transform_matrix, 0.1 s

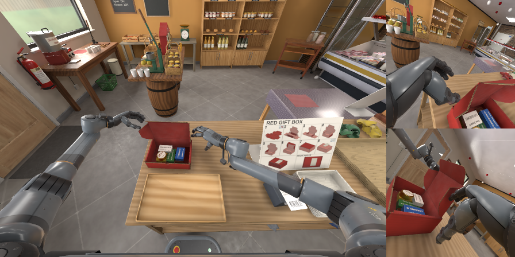R 577 -37 962, 37 49 -79, 47 63 61, 96, tips 17 -13 122, 28 96 126, 6 107 125, -18 107 121. L 669 302 1015, -4 -84 -54, -99 9 -5, 49, tips 17 -14 124, 27 -79 124, 6 -79 124, -16 -80 121. Base. Head 0 46. Camera 132 -1 1522, 70 0 -72, 0 -100 0
right matrix: -0.796 0.474 0.375 0.577 0.605 0.631 0.485 -0.037 -0.006 0.613 -0.790 0.962; gripper: 0.096; thumb: 0.017 -0.013 0.122; index: 0.028 0.096 0.126; middle: 0.006 0.107 0.125; ring: -0.018 0.107 0.121
left matrix: -0.092 -0.995 -0.044 0.669 -0.534 0.086 -0.841 0.302 0.841 -0.054 -0.539 1.015; gripper: 0.049; thumb: 0.017 -0.014 0.124; index: 0.027 -0.079 0.124; middle: 0.006 -0.079 0.124; ring: -0.016 -0.080 0.121
base: 0.000 0.000 0.000
head: -0.001 0.801

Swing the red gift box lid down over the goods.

right matrix: -0.797 0.474 0.375 0.577 0.604 0.633 0.484 -0.037 -0.008 0.612 -0.791 0.962; index: 0.028 0.097 0.126
left matrix: -0.096 -0.994 -0.049 0.662 -0.540 0.093 -0.836 0.295 0.836 -0.054 -0.546 1.000; thumb: 0.017 -0.013 0.124; index: 0.026 -0.079 0.124
